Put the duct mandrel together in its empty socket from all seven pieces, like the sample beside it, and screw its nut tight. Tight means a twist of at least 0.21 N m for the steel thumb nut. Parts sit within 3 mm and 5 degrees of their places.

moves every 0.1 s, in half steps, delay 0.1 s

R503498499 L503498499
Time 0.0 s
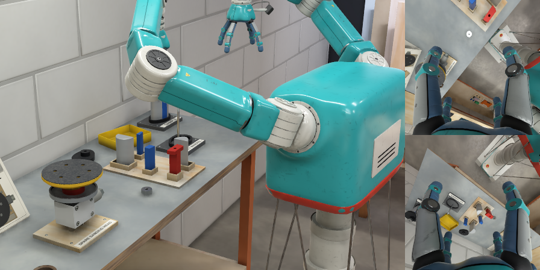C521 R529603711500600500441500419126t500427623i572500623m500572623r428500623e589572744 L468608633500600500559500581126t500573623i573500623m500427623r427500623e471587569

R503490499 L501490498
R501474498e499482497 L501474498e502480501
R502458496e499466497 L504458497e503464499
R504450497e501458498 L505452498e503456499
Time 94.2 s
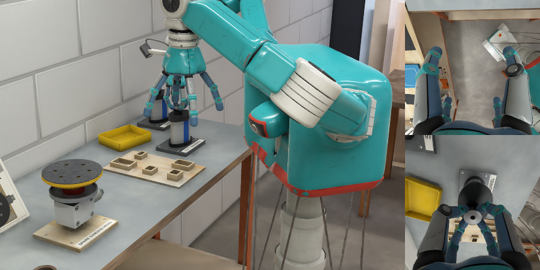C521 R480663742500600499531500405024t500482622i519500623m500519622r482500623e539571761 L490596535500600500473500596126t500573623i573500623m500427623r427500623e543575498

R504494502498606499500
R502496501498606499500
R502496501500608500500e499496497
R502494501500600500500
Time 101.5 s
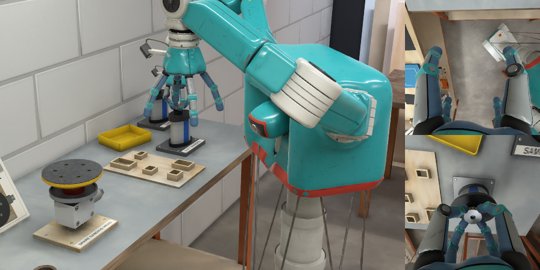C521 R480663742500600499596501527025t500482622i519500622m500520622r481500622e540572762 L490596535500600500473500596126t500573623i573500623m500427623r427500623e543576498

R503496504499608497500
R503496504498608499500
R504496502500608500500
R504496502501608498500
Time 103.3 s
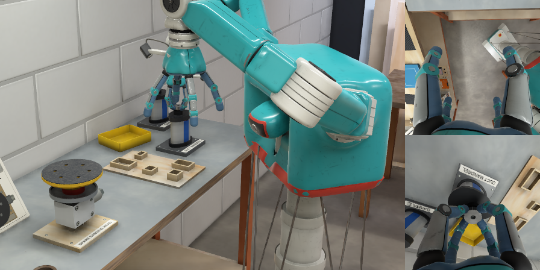C521 R481663742499600499423499437025t500482622i520500622m500520622r482500622e538568760 L490596535500600500473500596126t500573623i573500623m500427623r427500623e543575498

R500496500500496500500t500501500i499500500m500499500r501500500
R502496501500492500500t500499500i501500500m500501500r499500500
R502496501500484500500t500498500i502500500m500502500r498500500
R502496501500448500500t500497500i503500500m500503500r497500500
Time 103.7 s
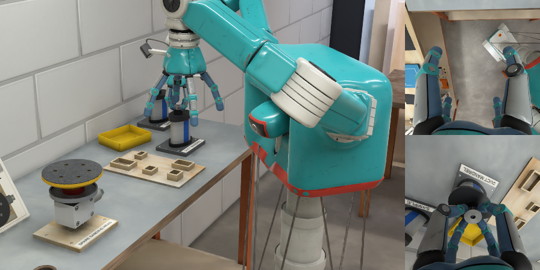C521 R481663742500600499425499434028t500480623i522500623m500522622r480500623e538568760 L490596535500600500473500596126t500573623i573500623m500427623r427500623e543575498

R503496499500412500500
R503498499499396502500t500498500r498500500
R500498500499392502500e505510507
R500496500502392501500r498500500
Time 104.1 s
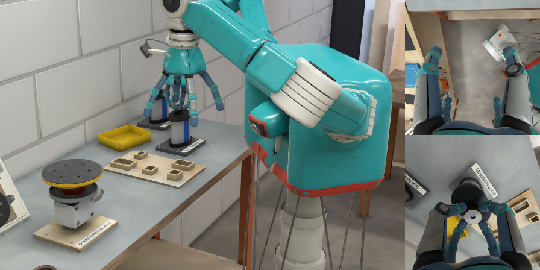C521 R481663742500600499472499404034t500477622i524500623m500524622r477500623e538569760 L490596535500600500473500596126t500573623i573500623m500427623r427500623e543575498

R500496500502392501500t500498500i501500500m500501500r497500500
R502496501500394500500i502500500m500502500r497500500
R502496501500392500500t500497500
R500498500500392500500
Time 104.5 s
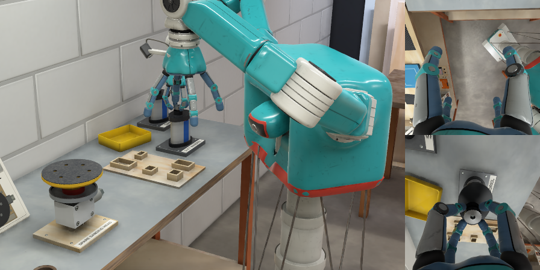C521 R481663742500600499551499414036t500475622i525500623m500525622r475500623e539571761 L490596535500600500473500596126t500573623i573500623m500427623r427500623e543575498

R501498498499394502500r499500500e504510506
R500496500499394502500t500500501m500501501
R502496501502394501500t500500501
R502498501502394501500
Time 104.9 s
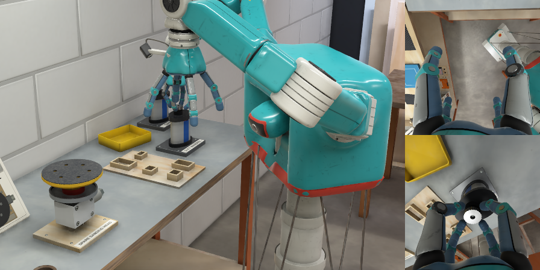C521 R480663742500600499598500479040t500473623i526500623m500526623r474500623e540572762 L490596535500600500473500596126t500573623i573500623m500427623r427500623e543575498

R501496498500394500500
R500496500500394500500
R502498501499394502500e504508505
R502498501499392502500
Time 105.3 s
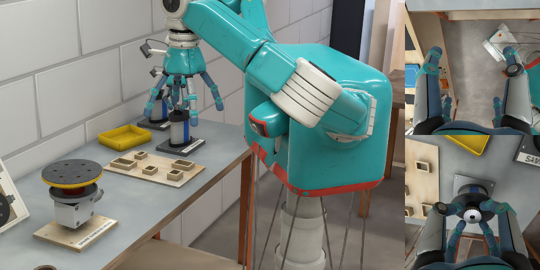C521 R480663742500600500583500556040t500473623i526500623m500527623r473500623e540573763 L490596535500600500473500596126t500573623i573500623m500427623r427500623e543575498

R502496501500392500500
R502496501502392501500
R500496500500394500500
R500496500500392500500e503508504
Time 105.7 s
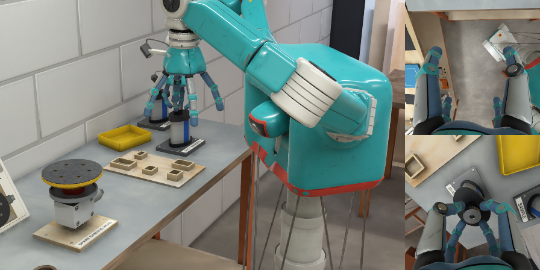C521 R480663742500600500515500599040t500473623i526500623m500527623r473500623e540574763 L490596535500600500473500596126t500573623i573500623m500427623r427500623e543575498

R502496501500392500500
R503498499500394500500
R501496498499394502500
R500496500499394502500
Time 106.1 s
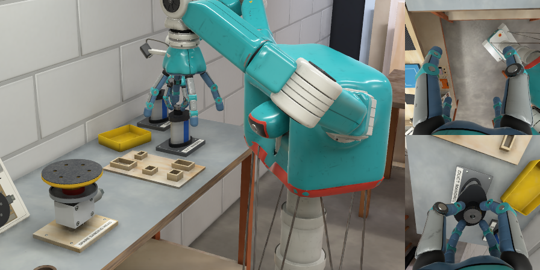C521 R480663741500600500438500578040t500473623i526500623m500527623r473500623e541575764 L490596535500600500473500596126t500573623i573500623m500427623r427500623e543576498

R502496501502392501500
R502498501502392501500e502508505
R500498500500400500500
R500496500500440500500
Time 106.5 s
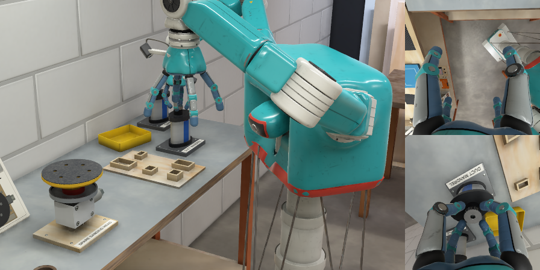C521 R481663741499600500400499508040t500473623i526500623m500527623r473500623e541576764 L490596535500600500473500596126t500573623i573500623m500427623r427500623e543575498

R502496501500480500500
hold
R502498501500500500500
hold
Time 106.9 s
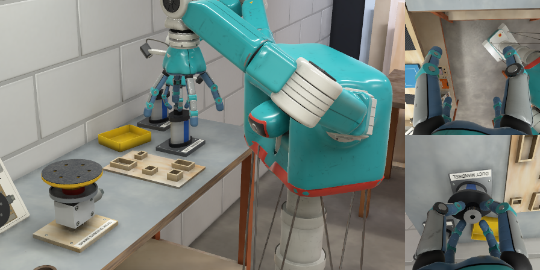C521 R481663741499600500402499481040t500473623i526500623m500527623r473500623e541576765 L490596535500600500473500596126t500573623i573500623m500427623r427500623e543575498

hold
R500496500
hold
Rt500505500i496500500m500495500r504500500
Rm500494500r505500500
R500496500500504500500t500506500i496500500m500494500
R500496500500508500500t500506500i496500500m500494500r505500500
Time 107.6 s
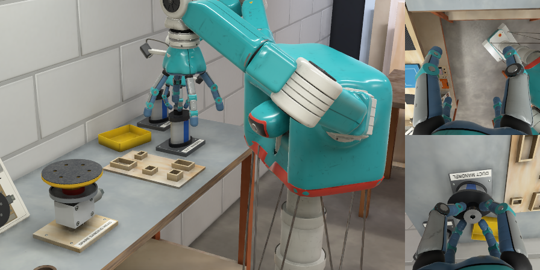C521 R480663741500600500402499481034t500477623i524500623m500524624r476500623e541576765 L490596535500600500473500596126t500573623i573500623m500427623r427500623e543575498

R502496501500518500500t500502500i496500500m500494500r505500500
R500496500500552500500t500500499i495500500m500499499r505500500
R500498500500588500500t500508497i493500497m500491496r507500497
R502498501500604500500t500519491i478500488m500476487r522500488
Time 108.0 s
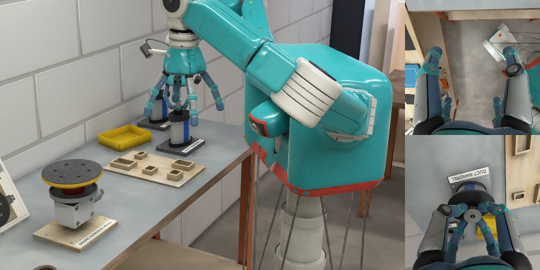C521 R480662741500600500400500502029t500478624i522500624m500521624r479500624e541576764 L490596535500600500473500596126t500573623i573500623m500427623r427500623e543575498

R502498501500606500500t500528483i466500476m500465475r534500475e503498499
R500496500500606500500t500529481i464500473m500462471r536500472
R500496500500606500500r535500473
R500496500500608500500i465500474
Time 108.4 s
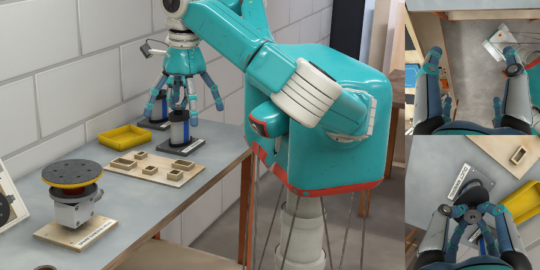C521 R480663741500600500431500573025t500481623i520500622m500519623r481500622e540575764 L490596535500600500473500596126t500573623i573500623m500427623r427500623e543576498

R500494500499608502500r535500474e503498499
R500494500499610502500
R500496500500606500500
R500496500500606500500
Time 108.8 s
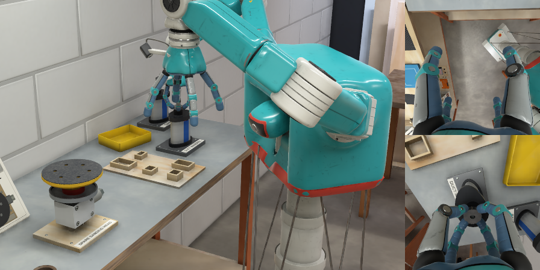C521 R480663741500600500507500600025t500481623i519500622m500519623r481500622e540574764 L490596535500600500473500596126t500573623i573500623m500427623r427500623e543575498

R500494500500606500500
R499496502498606499500
R499496502498608499500e500500500
R500496500500608500500
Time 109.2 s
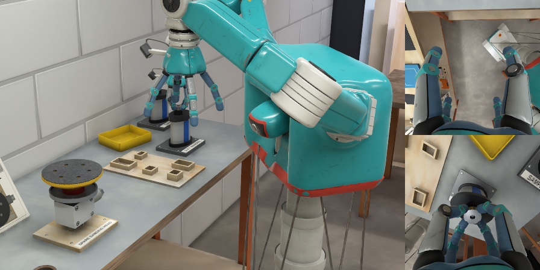C521 R480663742500600499577500564024t500481623i519500622m500519623r481500622e540573763 L490596535500600500473500596126t500573623i573500623m500427623r427500623e543575498

R499496502500606500500
R501496503500608500500
R502496501500608500500
R502496501500608500500e500500500
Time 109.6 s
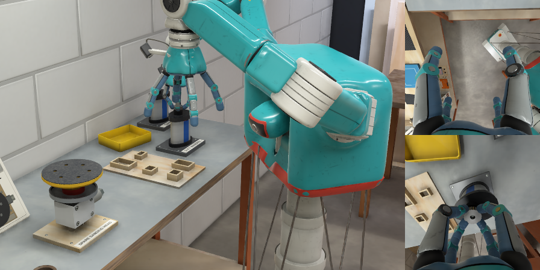C521 R480663742500600499599500488024t500481623i519500622m500519623r481500622e539572762 L490596535500600500473500596126t500573623i573500623m500427623r427500623e543575498

R502496501501606498500
R502496501498608499500
R502496501498608499500
R502496501500608500500
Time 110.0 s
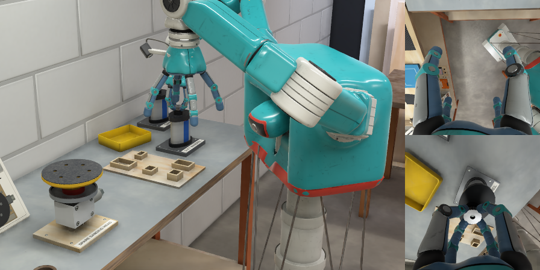C521 R480663742499600499559500419024t500481623i519500622m500519623r481500622e539571762 L490596535500600500473500596126t500573623i573500623m500427623r427500623e543575498

R502496501500608500500
R502496501498608499500e499498497
R502496501498608499500
R502496501500608500500
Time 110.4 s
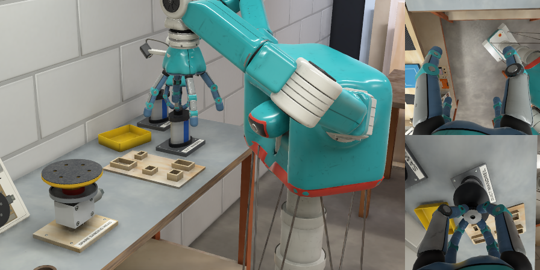C521 R481663742499600499481499402024t500481623i519500622m500519623r481500622e538570761 L490596535500600500473500596126t500573623i573500623m500427623r427500623e543575498

R502496501501600498500
R500496500498560499500
R502496501500520500500
R502496501500504500500
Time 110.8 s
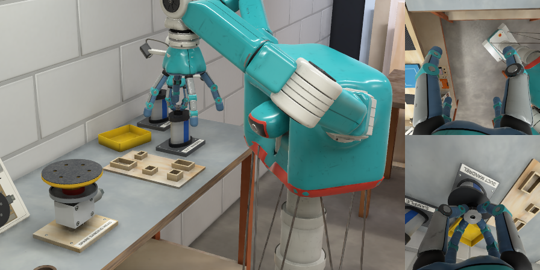C521 R481663741500600499424499435024t500481623i519500622m500519623r481500622e538569760 L490596535500600500473500596126t500573623i573500623m500427623r427500623e543575498

hold
hold
Rt500522488i472500483m500470481r528500482
R500496500500496500500t500508497i489500496m500488496r511500496
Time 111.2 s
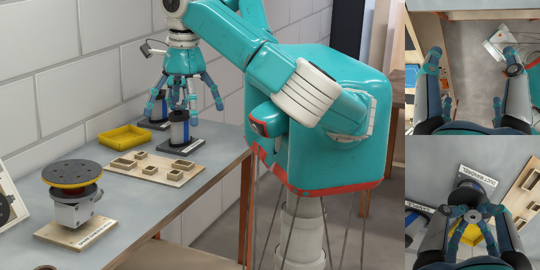C521 R481663741500600499423499437024t500481623i519500622m500519623r481500622e537568760 L490596535500600500473500596126t500573623i573500623m500427623r427500623e543575498

R500496500500492500500t500499500i501500500m500501500r499500500
R502496501499482502500t500498500i502500500m500502500r498500500
R502498501499450502500t500497499i502500499m500503499r497500499
R502498501500416500500t500496499i503500499m500503499r497500499e504510506
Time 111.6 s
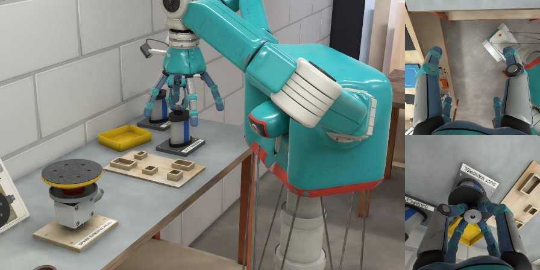C521 R481663742499600499431499427030t500479623i522500623m500522623r479500623e538568760 L490596535500600500473500596126t500573623i573500623m500427623r427500623e543575498

R502496501502400501500t500495500i505500500m500505500r495500500
R500496500502398501500
R501496498500396500500i502500501r497500501
R501498498500398500500
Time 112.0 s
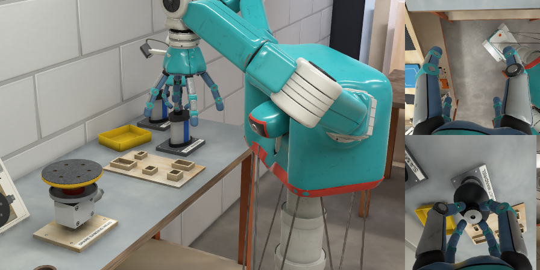C521 R481663742499600499499499400039t500474623i526500622m500526623r475500622e538570761 L490596535500600500473500596126t500573623i573500623m500427623r427500623e543576498

R502498501500398500500
R502496501500398500500e505510507
R502496501499398502500
R501496498499398502500
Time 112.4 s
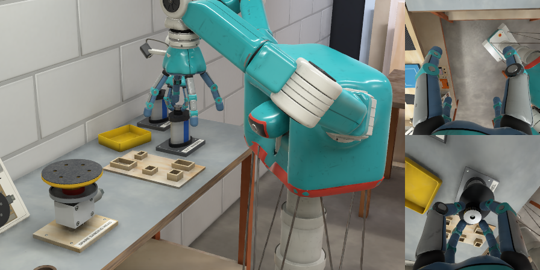C521 R480663742500600499570499429040t500474623i526500623m500527623r474500623e539571762 L490596535500600500473500596126t500573623i573500623m500427623r427500623e543575498

R500496500502398501500
R502498501502398501500
R502498501500398500500
R502496501500396500500
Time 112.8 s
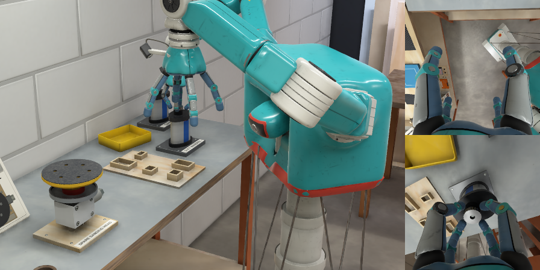C521 R480663742500600499600500499040t500474623i526500623m500527623r474500623e539572762 L490596535500600500473500596126t500573623i573500623m500427623r427500623e543575498

R500496500499398502500e504508505
R500496500499398502500
R502498501500396500500
R502498501502396501500
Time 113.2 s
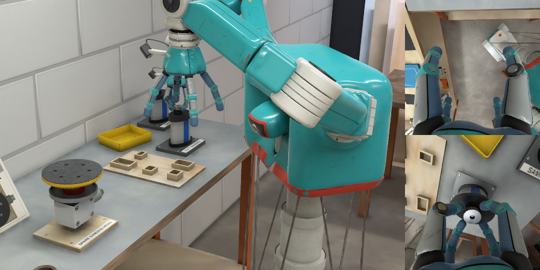C521 R480663742500600499572500570040t500474623i526500623m500527623r474500623e540573763 L490596535500600500473500596126t500573623i573500623m500427623r427500623e543576498

R500496500501398503500
R502496501500398500500
R502496501500400500500e502508505
R500496500500398500500
